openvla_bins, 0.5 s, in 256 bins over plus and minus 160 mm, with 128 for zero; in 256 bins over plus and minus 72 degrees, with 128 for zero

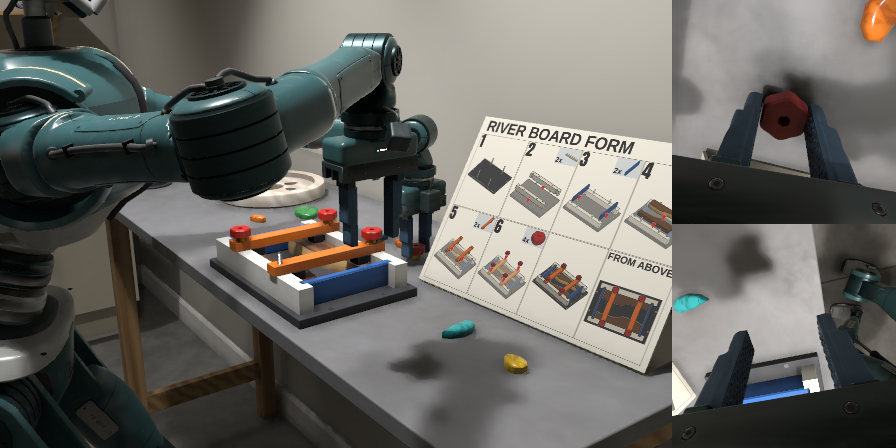R 44 9 901, 2 96 29, -84 18 -51, 51. L 145 44 1312, 2 96 29, 76 -21 62, 34. Base. Camera 456, -2 -96 -29

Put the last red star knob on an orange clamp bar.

128 128 128 128 128 128 119 128 100 120 128 128 128 0 128 128 128
